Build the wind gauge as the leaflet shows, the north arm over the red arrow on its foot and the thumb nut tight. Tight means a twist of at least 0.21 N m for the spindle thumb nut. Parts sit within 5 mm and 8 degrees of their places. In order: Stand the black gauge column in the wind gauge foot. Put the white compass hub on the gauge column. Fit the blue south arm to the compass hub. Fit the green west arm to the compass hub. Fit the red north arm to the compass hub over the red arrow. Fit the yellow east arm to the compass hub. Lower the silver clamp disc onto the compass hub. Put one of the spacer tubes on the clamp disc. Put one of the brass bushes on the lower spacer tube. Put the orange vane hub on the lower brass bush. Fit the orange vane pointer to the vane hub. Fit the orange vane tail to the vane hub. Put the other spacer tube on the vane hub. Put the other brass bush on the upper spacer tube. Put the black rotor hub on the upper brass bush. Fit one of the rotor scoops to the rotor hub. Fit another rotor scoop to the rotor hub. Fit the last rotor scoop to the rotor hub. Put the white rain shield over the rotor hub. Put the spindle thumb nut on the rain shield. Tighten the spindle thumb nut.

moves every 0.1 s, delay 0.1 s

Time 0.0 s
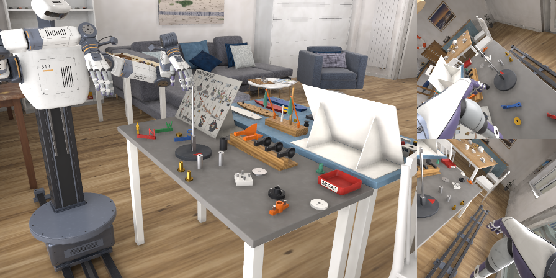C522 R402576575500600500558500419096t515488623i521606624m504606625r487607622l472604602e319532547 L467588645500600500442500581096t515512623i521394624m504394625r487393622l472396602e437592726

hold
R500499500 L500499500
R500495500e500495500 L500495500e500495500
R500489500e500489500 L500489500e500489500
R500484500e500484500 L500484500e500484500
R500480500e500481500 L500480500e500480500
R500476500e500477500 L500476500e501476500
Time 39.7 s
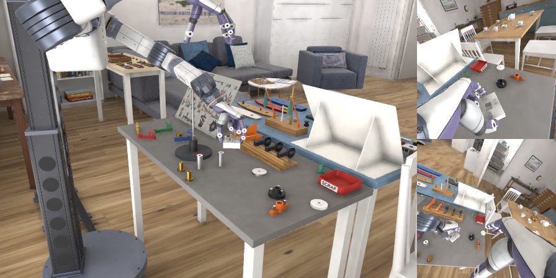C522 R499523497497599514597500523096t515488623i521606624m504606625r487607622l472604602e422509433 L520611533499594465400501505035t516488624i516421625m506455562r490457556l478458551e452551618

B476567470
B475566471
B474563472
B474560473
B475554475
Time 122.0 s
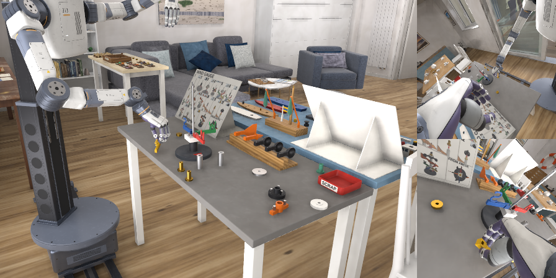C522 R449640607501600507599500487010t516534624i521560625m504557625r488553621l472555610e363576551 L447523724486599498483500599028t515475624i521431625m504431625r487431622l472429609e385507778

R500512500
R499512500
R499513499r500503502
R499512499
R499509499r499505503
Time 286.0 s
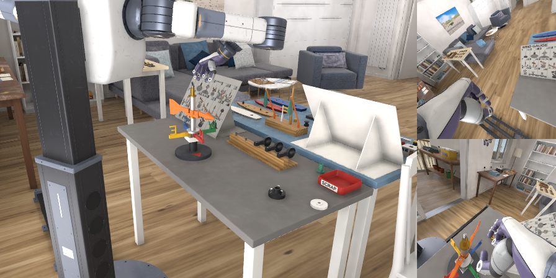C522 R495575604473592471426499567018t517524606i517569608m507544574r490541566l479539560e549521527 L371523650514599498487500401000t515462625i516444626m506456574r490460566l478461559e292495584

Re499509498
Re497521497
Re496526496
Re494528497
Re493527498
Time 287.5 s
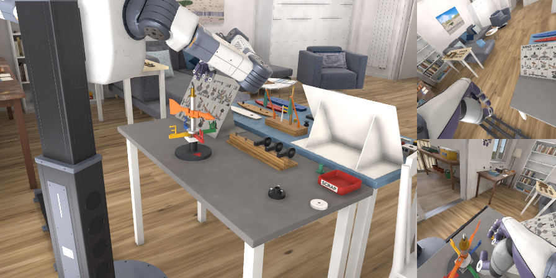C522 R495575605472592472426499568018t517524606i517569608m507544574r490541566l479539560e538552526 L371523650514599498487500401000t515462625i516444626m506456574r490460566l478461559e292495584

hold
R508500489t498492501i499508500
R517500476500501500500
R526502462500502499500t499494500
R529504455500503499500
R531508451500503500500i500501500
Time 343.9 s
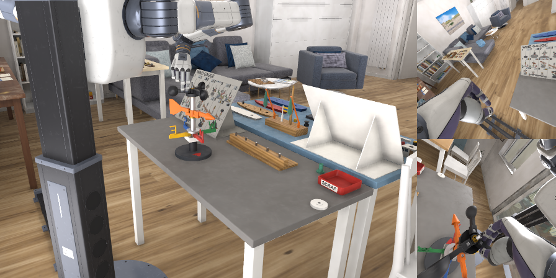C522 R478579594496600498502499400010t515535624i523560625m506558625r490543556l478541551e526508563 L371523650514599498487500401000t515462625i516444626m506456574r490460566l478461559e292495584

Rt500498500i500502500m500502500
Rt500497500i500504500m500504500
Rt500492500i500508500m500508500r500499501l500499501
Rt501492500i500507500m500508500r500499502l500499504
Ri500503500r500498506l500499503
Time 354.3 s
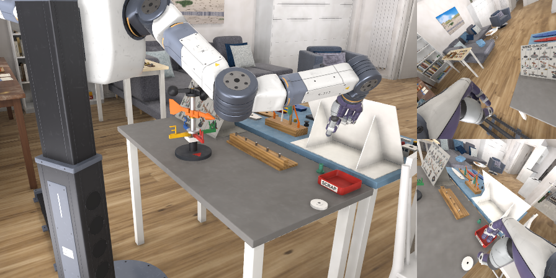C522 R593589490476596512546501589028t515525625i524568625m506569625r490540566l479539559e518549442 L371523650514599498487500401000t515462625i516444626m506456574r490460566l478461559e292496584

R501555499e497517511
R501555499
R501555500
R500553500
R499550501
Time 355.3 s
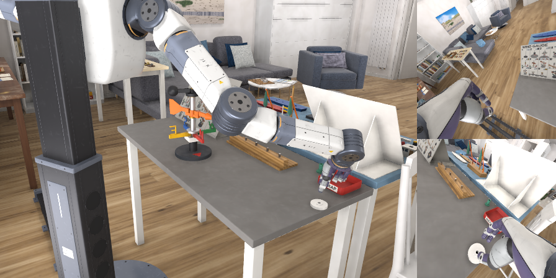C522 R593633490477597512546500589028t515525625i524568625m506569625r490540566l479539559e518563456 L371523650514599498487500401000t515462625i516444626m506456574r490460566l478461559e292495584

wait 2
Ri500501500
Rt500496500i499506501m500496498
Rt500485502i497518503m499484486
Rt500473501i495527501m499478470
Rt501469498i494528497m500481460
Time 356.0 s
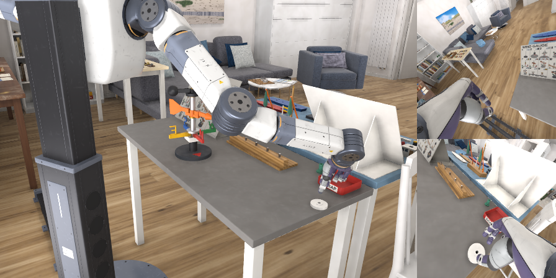C522 R593632490477597512546500589039t514515626i522581628m505557616r490540566l479539559e518563456 L371523650514599498487500401000t515462625i516444626m506456574r490460566l478461559e292495584

Rt501478496i495519495m501492466
Ri496510497m501497484
Ri498504499m500499494
Rm500500497
Rt500503501i500497501
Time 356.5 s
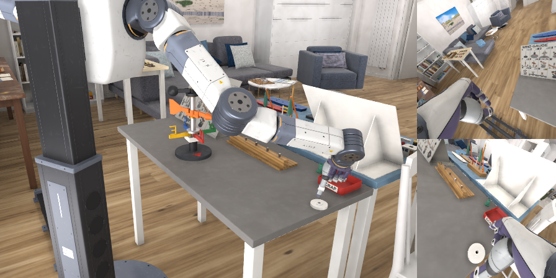C522 R593632490477597512546500589071t515488623i515606624m506543577r490540566l479539559e518563456 L371523650514599498487500401000t515462625i516444626m506456574r490460566l478461559e292495584

R499506501t500515501i500488502
R499515501t500517498i500488501
R498522501t500513496i500491500
R499523500t500507494i500496498
R499523500t500503494i500493489
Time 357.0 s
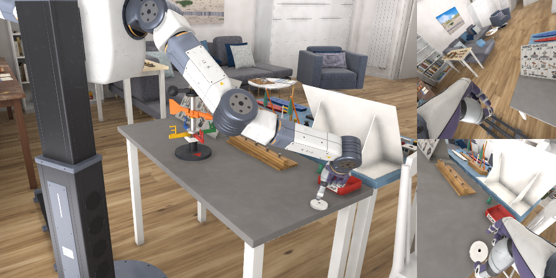C522 R592639490477597512546500589046t515506621i515590626m506544575r490540566l479539559e519564459 L371523650514599498487500401000t515462625i516444626m506456574r490460566l478461559e292495584

R499524500t500504493i500496494
R498523499i500497492
R499519499t500503498i500499500m500500499
R499511499t498500500i500498496
R500505500
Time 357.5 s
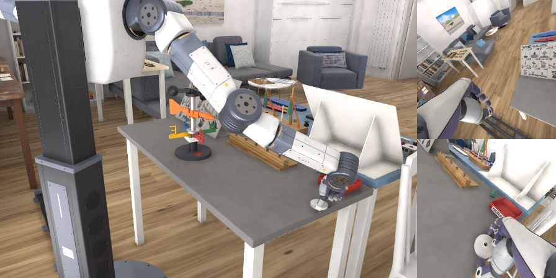C522 R591650490477597512546500589037t516511614i515584618m506544574r490540566l479539559e523566467 L371523650514599498487500401000t515462625i516444626m506456574r490460566l478461559e292495584

R499502499t500499500
Rt501499499
hold
hold
R501501500t500501499i500498497
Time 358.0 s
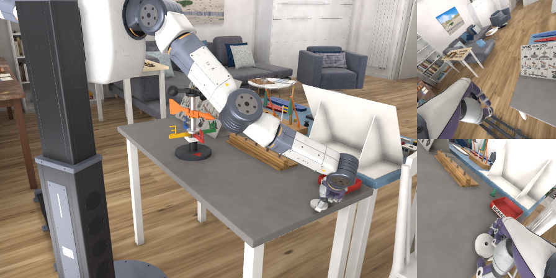C522 R591650490477597512546500589038t515510613i515583614m506544574r490540566l479539559e524566468 L371523650514599498487500401000t515462625i516444626m506456574r490460566l478461559e292495584

R501503500t501506494i501495493
R501504500t500506494
Ri500496497
R500501500t499500502i500498500
Rt500504503i501493500m500500498r500500498l500500498
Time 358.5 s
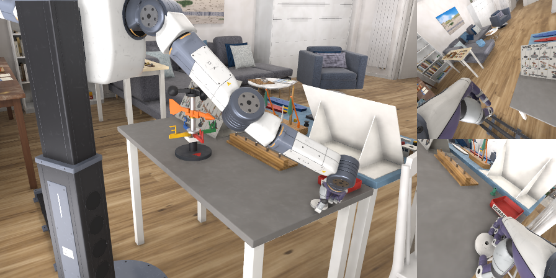C522 R592651490477597512546500589030t516516607i516579608m506544574r490540566l479539559e525565470 L371523650514599498487500401000t515462625i516444626m506456574r490460566l478461559e292495584

Rt500509501i501489498m500500497r500500497
R500500500t501512499i501489498m500500497l501500497
Rt501511498i501490497m500500497r500500497
Rt501511498m500500497r500500497l501501497
R500500500m500500497
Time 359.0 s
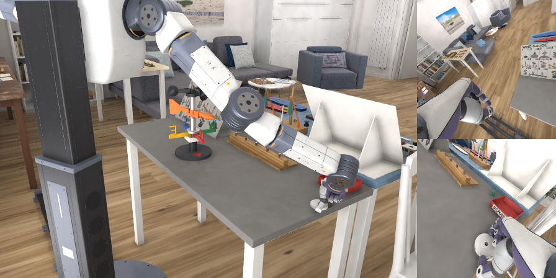C522 R592651490477597512546500589029t515516610i516577609m506544570r490540562l479539556e525566470 L371523650514599498487500401000t515462625i516444626m506456574r490460566l478461559e292495584

Rm500500497r500500497l500500498
Rt502512495i502489496m500500497l500500498
Rm500500497r500500497l500500498
hold
R500501500t501511497m500501498r499501498l500501499
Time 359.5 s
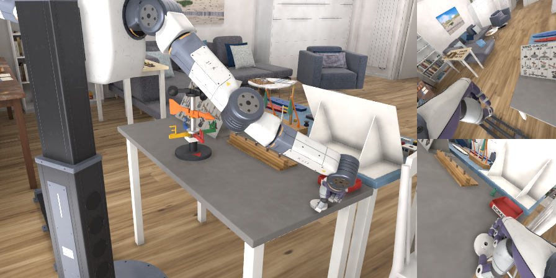C522 R592651490477597512546500589028t516517608i516576608m506544565r491540558l479540553e525566469 L371523650514599498487500401000t515462625i516444626m506456574r490460566l478461559e292495584

R500500500
R500497500
R501493500m500501499r500501499l500501499
R501488500
R500483500
R499482500r500502499
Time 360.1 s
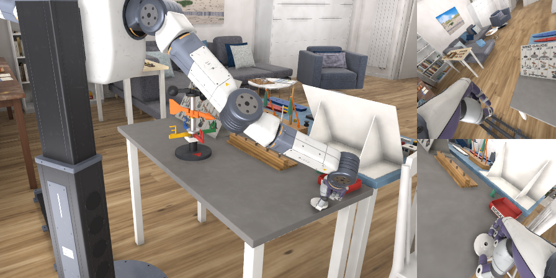C522 R592648490477597512546500589029t516517608i516576608m506545563r490542557l478541551e523566467 L371523650514599498487500401000t515462625i516444626m506456574r490460566l478461559e292495584

R500485501
R500492501
hold
hold
hold
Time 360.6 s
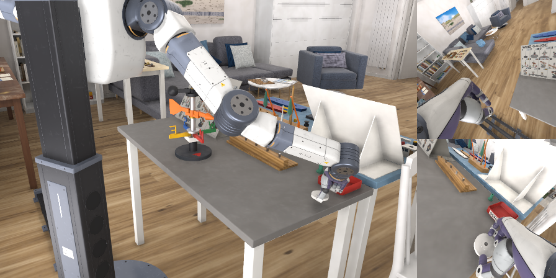C522 R592642490477597512546500589029t516517608i516576608m506546563r490543556l478542551e520566462 L371523650514599498487500401000t515462625i516444626m506456574r490460566l478461559e292495584

hold
R496486504500498501500
R490473510500496501500e488495478
R480467521500491500500
R470468530500487500500
R466467534500486500500
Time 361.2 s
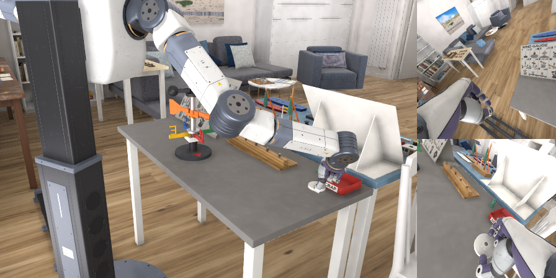C522 R588634494476597510540501592029t516517608i516576608m506546563r490543556l478542551e516564455 L371523650514599498487500401000t515462625i516444626m506456574r490460566l478461559e292496584

R465465535501485500500
R465466535501485501500
R465468535501485501500
R465468535500485501500t501513496i501488496
R466467534500485501500
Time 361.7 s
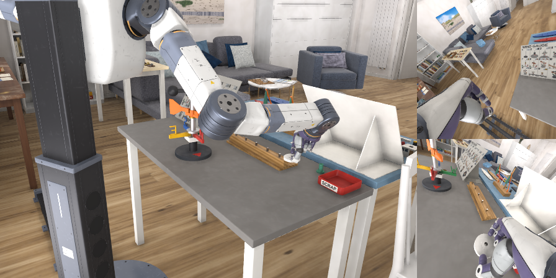C522 R570617512475597503515501599029t516517608i516576608m506546563r490543556l478542551e510562448 L371523650514599498487500401000t515462625i516444626m506456574r490460566l478461559e292496584

R465466535501485501500e510491499
R465467535501485501500
R465468536501485501500
R465467537500485500500
R466467536500485500500
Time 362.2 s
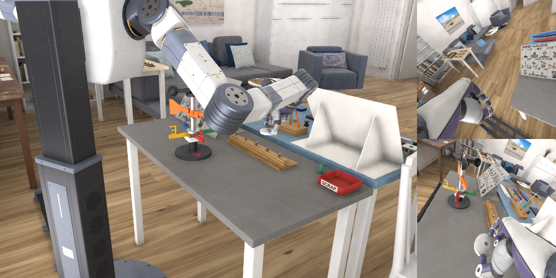C522 R552600529474597497489500599028t517517608i516576608m506546563r490543556l478542551e515558448 L371523650514599498487500401000t515462625i516444626m506456574r490460566l478461559e292496584

R466467536500485501500
R465467536501485501500
R465466536501486501500
R465466536501486501500
R466466536500485501500
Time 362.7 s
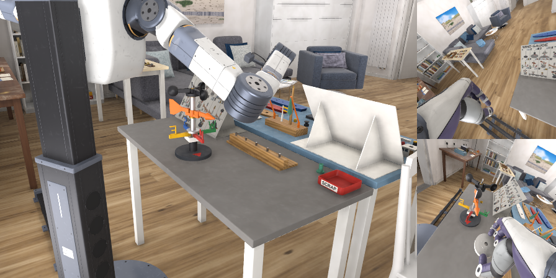C522 R534583547476597490463501593028t517517608i516576608m506546563r490543556l478542551e528553457 L371523650514599498487500401000t515462625i516444626m506456574r490460566l478461559e292496584

R465467535500485500500
R465469535501485500500
R462473537501485501500e514510558
R460478540501484501500
R459484542501483500500
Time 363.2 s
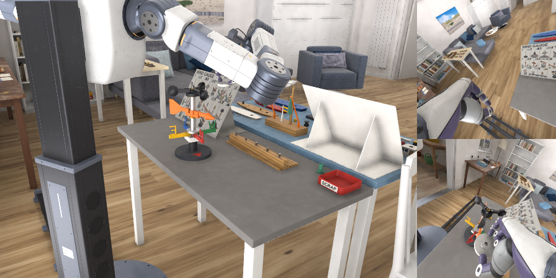C522 R515567565480597484439501579028t517517608i516576608m506546563r490543556l478542551e542549479 L371523650514599498487500401000t515462625i516444626m506456574r490460566l478461559e292496584

R459489543501482500500
R459493542501482500500
R460498540501483500500
R464506535501485500500
R469514530501487500500
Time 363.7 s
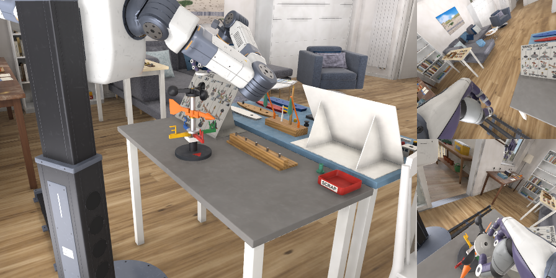C522 R495562586486597479418501557028t517517608i516576608m506546563r490543556l478542551e538556516 L371523650514599498487500401000t515462625i516444626m506456574r490460566l478461559e292496584

R481519519501492500500
R492519508
R499513500
hold
hold
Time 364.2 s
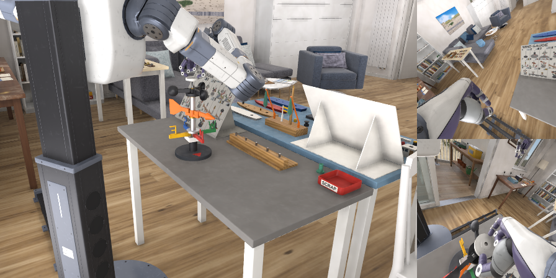C522 R486570595489597478411500546028t517517608i516576608m506546563r490543556l478542551e532559527 L371523650514599498487500401000t515462625i516444626m506456574r490460566l478461559e292495584

hold
R500500501
hold
hold
hold
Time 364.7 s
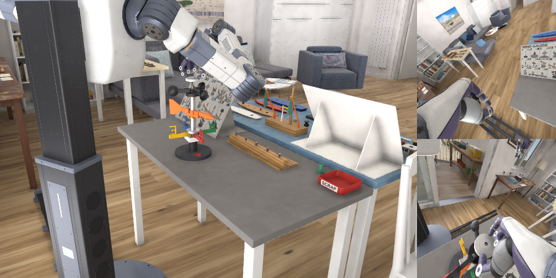C522 R486570595489597478411500546028t517517608i516576608m506546563r490543556l478542551e532559526 L371523650514599498487500401000t515462625i516444626m506456574r490460566l478461559e292495584

R500502499497500501500
R500504499496500502500
R500504499
R501503499499500501500
R501503499499500500500
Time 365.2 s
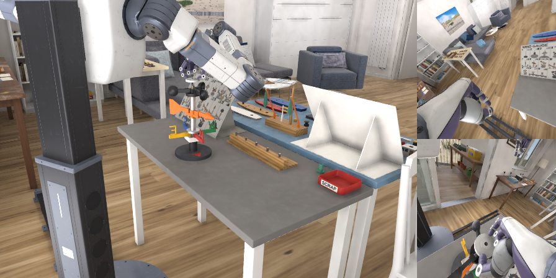C522 R486571594487596475411500546028t517517608i516576608m506546563r490543556l478542551e532559527 L371523650514599498487500401000t515462625i516444626m506456574r490460566l478461559e292495584

R500504500
R499506500
R499509500
R500509500t498512496i502487496
hold
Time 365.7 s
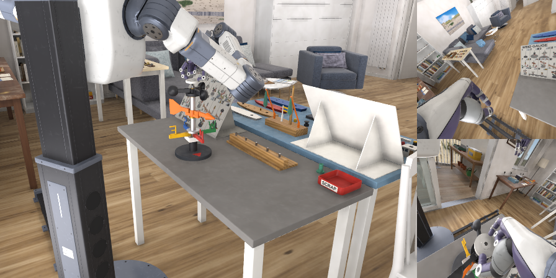C522 R486572594487596475411500546029t518517608i516576607m506546563r490543556l478542551e532560526 L371523649514599498487500401000t515462625i516444626m506456574r490460566l478461559e292495584

R500508500
hold
hold
R500502500
R500497500497500500500
R500496500495500500500
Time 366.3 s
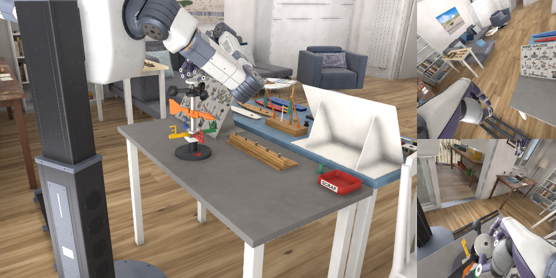C522 R486572594487596474411500546028t516518608i516576607m506546563r490543556l478542551e532560526 L371523649514599498487500401000t515462625i516444626m506456574r490460566l478461559e292495584

R500496500495500500500
R500497499496500500500
hold
hold
hold
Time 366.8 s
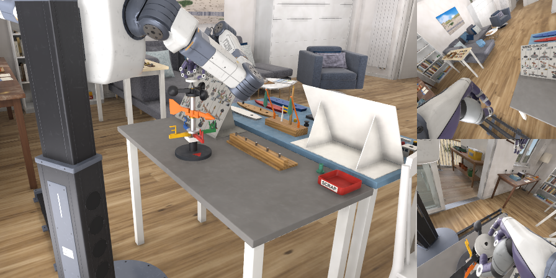C522 R486571593487594468411503546028t516518608i516577608m506546563r490543556l478542551e532559529 L371523650514599498487500401000t515462625i516444626m506456574r490460566l478461559e292496584

hold
hold
R500500500
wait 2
R500501501500500502500
R500503501499500503500
R500504501
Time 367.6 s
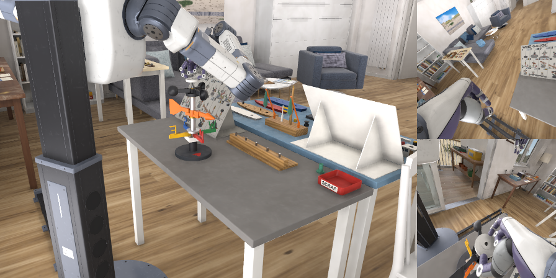C522 R486571594486594468411502546028t516518608i516577608m506546563r490543556l478542551e532559528 L371523650514599498487500401000t515462625i516444626m506456574r490460566l478461559e292495584

R500506500500500501500
R500508500
R500509500
R500506500
hold
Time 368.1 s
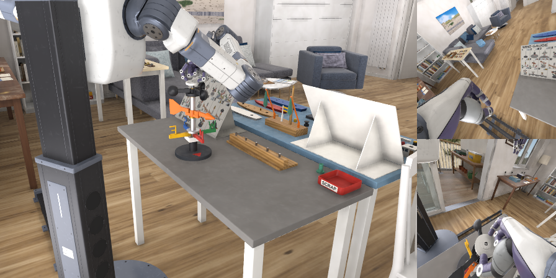C522 R486574594484593468411501546028t515518607i516577608m506546563r490543556l478542551e531560528 L371523650514599498487500401000t515462625i516444626m506456574r490460566l478461559e292495584

hold
hold
Rt501511497
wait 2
R500504499
R500508499
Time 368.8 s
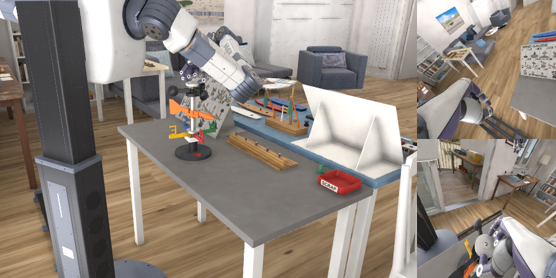C522 R486575594484593468411501546028t515518608i516577608m506546563r490543556l478542551e531560527 L371523650514599498487500401000t515462625i516444626m506456574r490460566l478461559e292495584

R500510499
R501508500
R501505500
hold
R500501499
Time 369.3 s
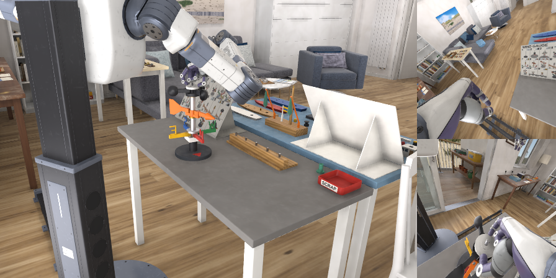C522 R486578594484593468411500546028t516518607i516577608m506546563r490543556l478542551e530561526 L371523650514599498487500401000t515462625i516444626m506456574r490460566l478461559e292495584

hold
hold
Rt500506499i501493498
Rt500500501i500499500
Rt500498501i500502500
Rt499495503i499505503
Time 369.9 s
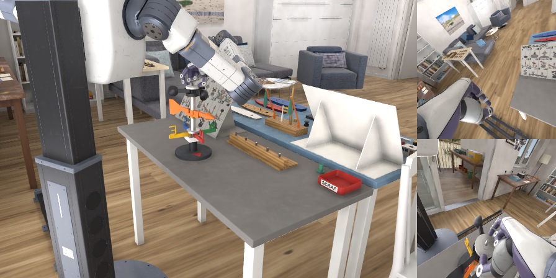C522 R486578594484593468411501546028t515518608i516577608m506546563r490543556l478542551e530562526 L371523650514599498487500401000t515462625i516444626m506456574r490460566l478461559e292495584

Rt499495503i499505504
Rt499496503
R500495501m500499503r500499502l500499501
R500486501m500499506r500496504l501497503
R500476500t500500499r500499505l500498505
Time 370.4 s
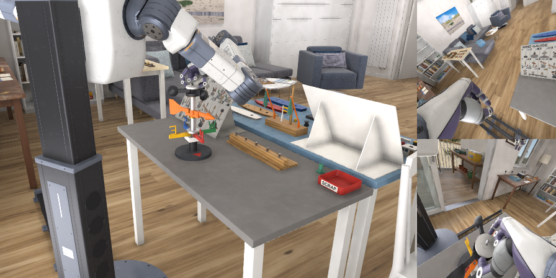C522 R486578594484593468411501546037t514512612i515582612m506545563r490543556l478541551e531561526 L371523650514599498487500401000t515462625i516444626m506456574r490460566l478461559e292495584

R500470499i500499500m500500506r500499503l500499503
R500473500m500499505r500501504l500500502e508485508
R500480500m500499505l500501503e510484505
R500489500r500501503e507489503
R500495500r500500502
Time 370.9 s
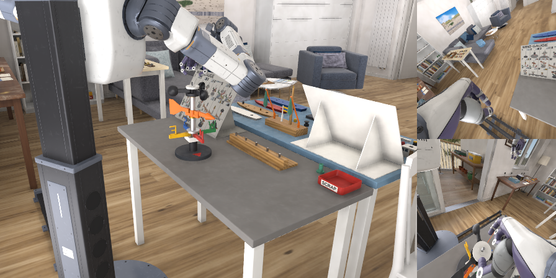C522 R486566594484593468411501546035t515512611i515581612m506544573r490541563l478539556e534555530 L371523650514599498487500401000t515462625i516444626m506456574r490460566l478461559e292495584

Rt501500500l501500501
Rr500499501
Rr500499501
R500498500l500499501
R500487500
R500476501
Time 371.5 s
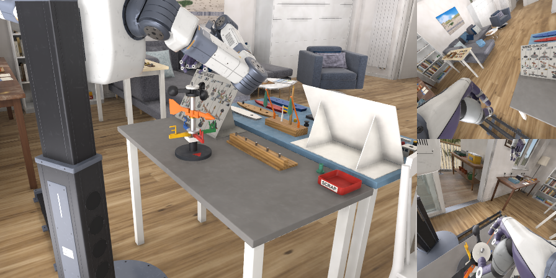C522 R486564594484593468411501546035t515512611i515581612m506543574r490540566l479539559e535554530 L371523650514599498487500401000t515462625i516444626m506456574r490460566l478461559e292496584

R500473501e507483508
R500478500e510480504
R500488499e508486501
hold
R500500500
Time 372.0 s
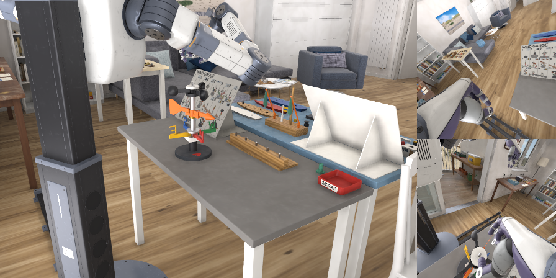C522 R486554594484593468411501546035t515512611i515581612m506543574r490540566l478539559e538547533 L371523650514599498487500401000t515462625i516444626m506456574r490460566l478461559e292496584

hold
hold
B500501499
B503506497
B507512493
B511519489
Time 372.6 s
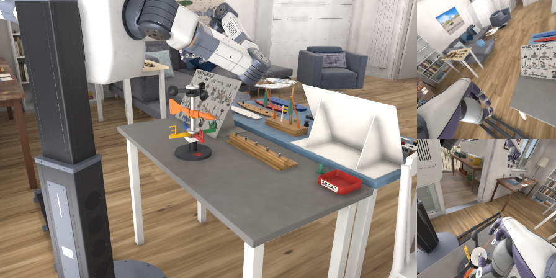C522 R486553594484593468412500547035t515512611i515581612m506543574r490540566l478539559e537547533 L371523650514599498487500401000t515462625i516444626m506456574r490460566l478461559e292496585

B514525486
B517531482
B519537478
B521542475
B524547473
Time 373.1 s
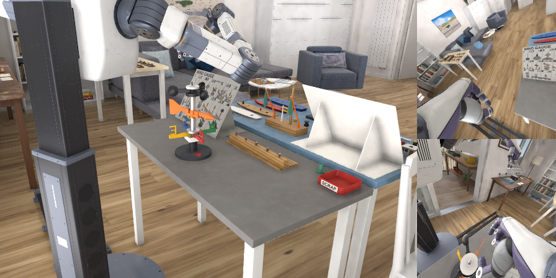C522 R482554603482593469414500552035t515512611i515581612m506543574r490540566l478539559e530547539 L371523666514599497481500402000t515462625i516444626m506456574r490460566l478461559e287496605

B525553471
B525559468
B526562466
B526566464
B524567464
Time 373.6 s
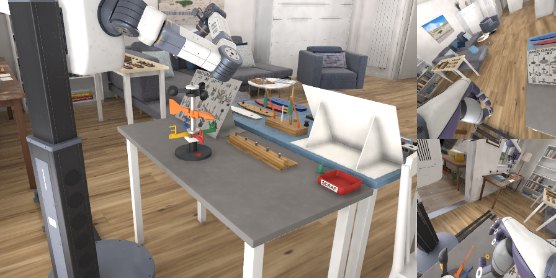C522 R473553620478593471421500561035t515512611i515581612m506543574r490540566l478539559e514547551 L370523695513599496470500404000t515462625i516444626m506456574r490460566l478461559e280496644

B524571462
B522572462
B519572463
B517572463
B515569464
